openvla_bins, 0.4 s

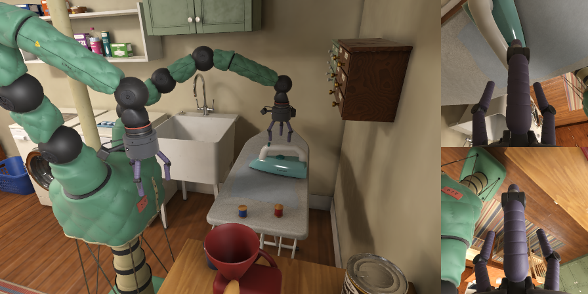R -193 97 714, 5 91 42, 80 22 -57, 89. L 272 -41 1206, 5 91 42, -29 41 -86, 81. Camera 1544, -5 -91 -42

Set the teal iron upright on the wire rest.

128 128 128 128 128 128 223 130 162 144 128 128 129 174
